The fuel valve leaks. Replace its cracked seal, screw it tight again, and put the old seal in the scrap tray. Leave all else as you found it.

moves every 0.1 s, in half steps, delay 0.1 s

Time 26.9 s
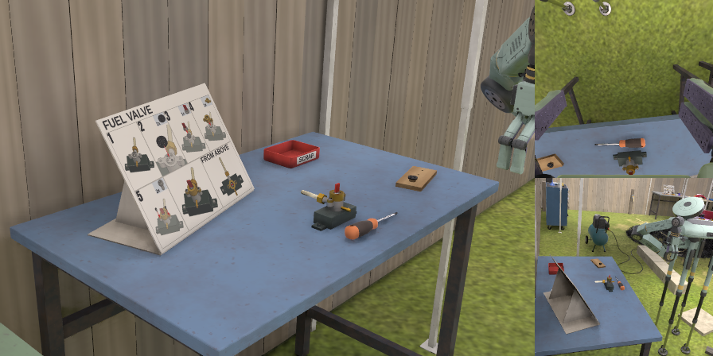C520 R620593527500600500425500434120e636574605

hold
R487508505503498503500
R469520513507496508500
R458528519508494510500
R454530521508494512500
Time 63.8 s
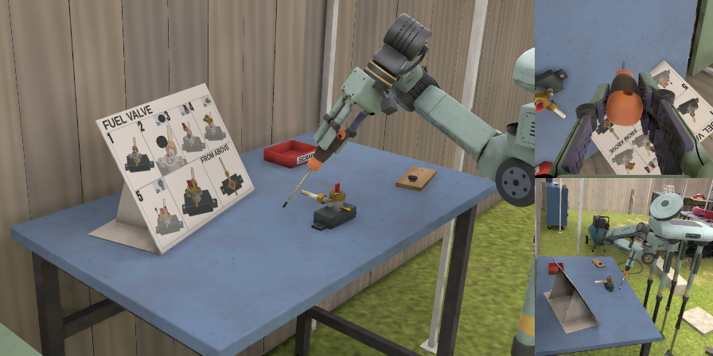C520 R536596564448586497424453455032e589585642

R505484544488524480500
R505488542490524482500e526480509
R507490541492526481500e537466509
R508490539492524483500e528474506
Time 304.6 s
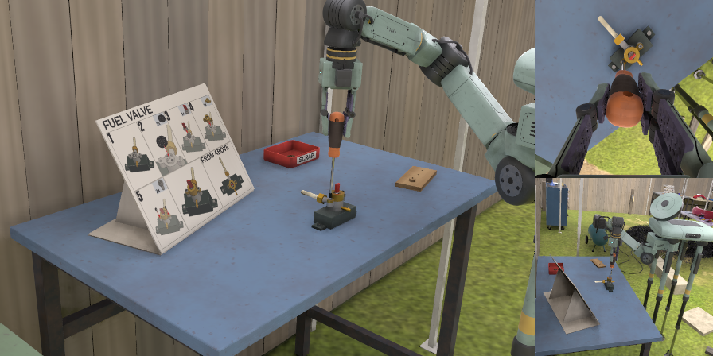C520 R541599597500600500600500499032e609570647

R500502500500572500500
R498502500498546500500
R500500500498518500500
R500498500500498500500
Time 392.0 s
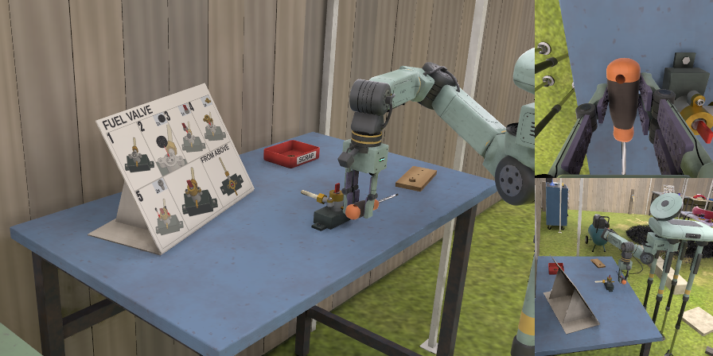C520 R556640581500600500425500566032e606587655

R501526504
R503524503
R503524503
R500522502
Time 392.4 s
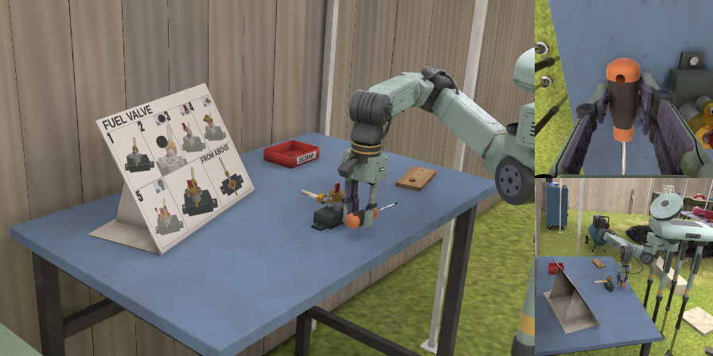C520 R556646582500600500425500566032e607589657

R500520500
R500520500
R500516500
R500510500
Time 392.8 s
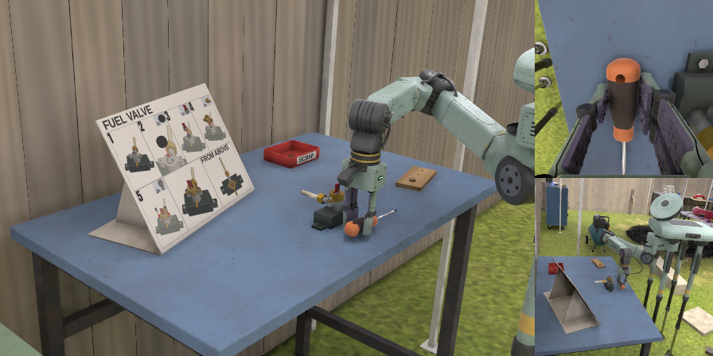C520 R556650582500600500425500566032e607591657

R500506500500502500500
R500506500
hold
R500502500
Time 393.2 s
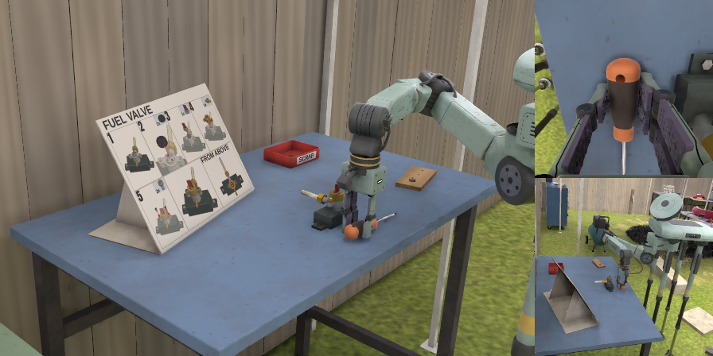C520 R556652582500600500426500567032e606592657

hold
hold
R500502500500500500516
hold
hold
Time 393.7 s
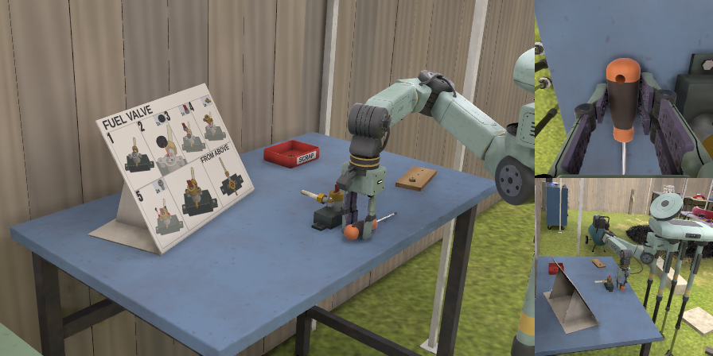C520 R556652582500600500426500567037e606592657

hold
hold
hold
R502492500
R502480500
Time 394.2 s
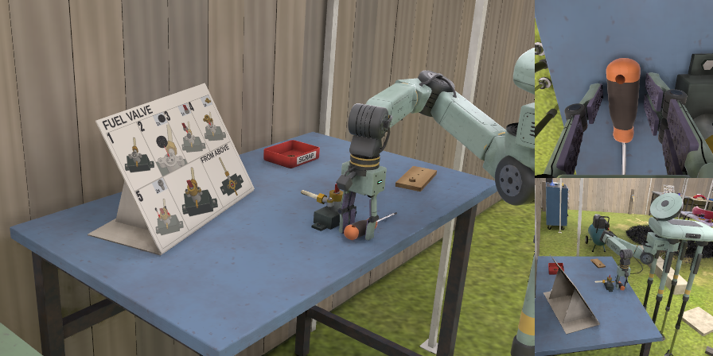C520 R556652582500600500426500567048e606592657

R500466500
R500456500
R500450500
R500444498
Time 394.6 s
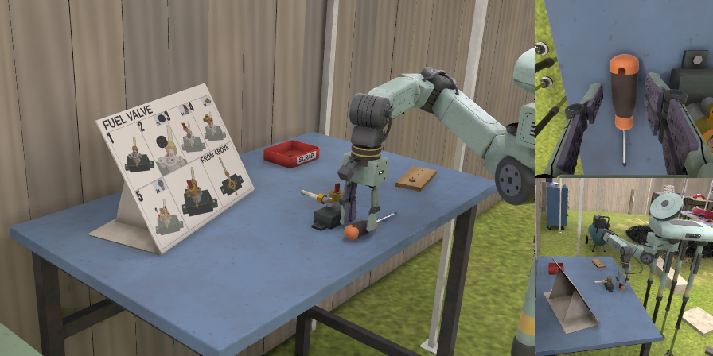C520 R556645582500600500426500567048e607589657

R502442498
R500438498
R502436498
R503436495
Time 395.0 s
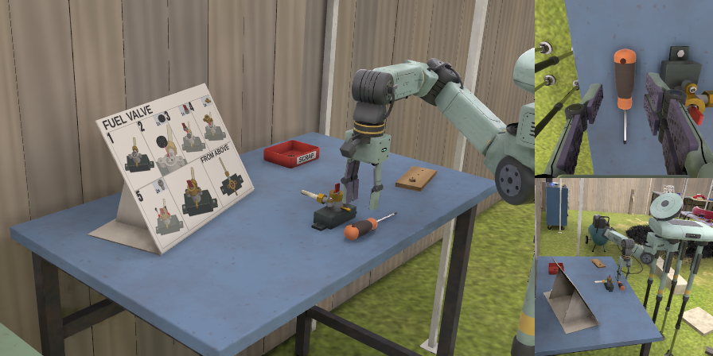C520 R556632582499600500426500567048e608583655

R502438491500500500506
R501438487
R501444485500500498516
R501446484
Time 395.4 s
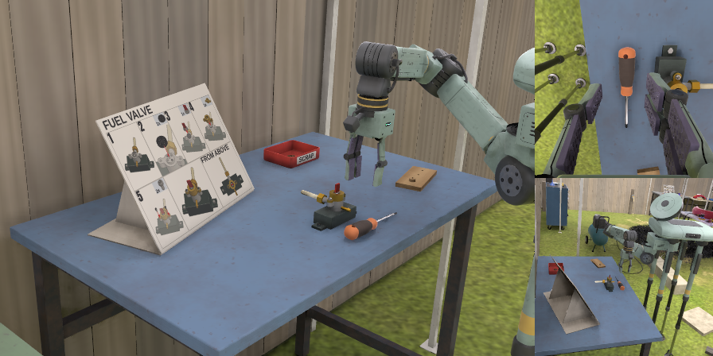C520 R557618580499600500426499567053e609577651

R501450484500500500513
R502456481
R504460479500500500512e482490481
R503466477e468506484
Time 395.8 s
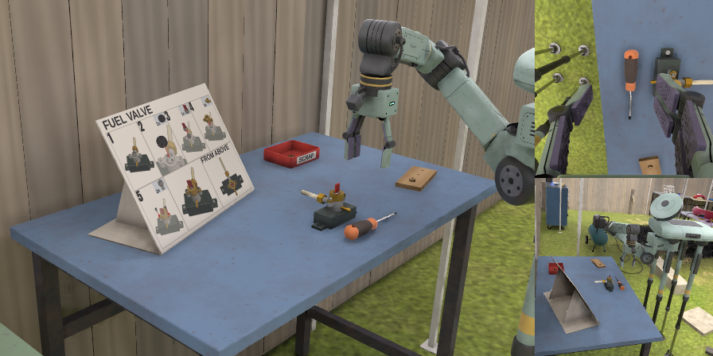C520 R557607576500600500426500567073e607571647

R502472479500500500508e468508484
R503480483
R501486487
R501492496
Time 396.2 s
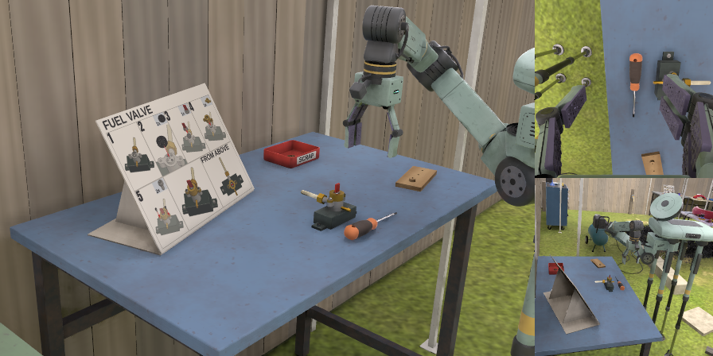C520 R558600572500600500426500567084e602572644

hold
hold
hold
hold
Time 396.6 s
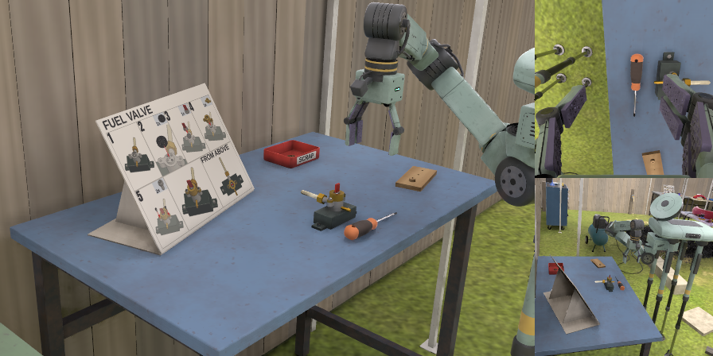C520 R558599571500600500426500567084e602571643

hold
hold
hold
hold
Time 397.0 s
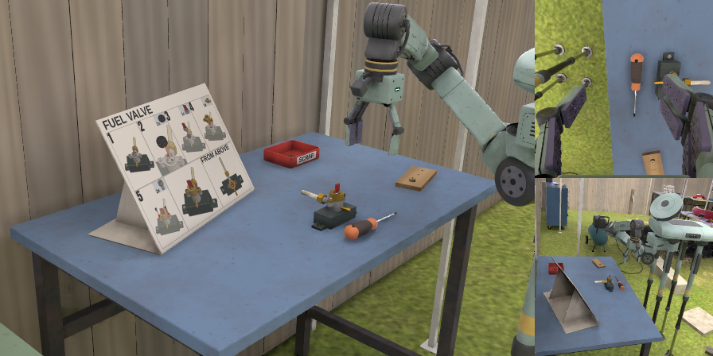C520 R558599571500600500426500567084e602571643

hold
hold
hold
hold
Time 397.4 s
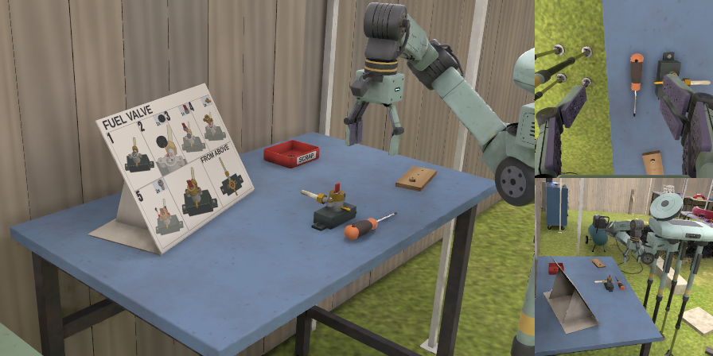C520 R558599571500600500426500567084e602571643

done
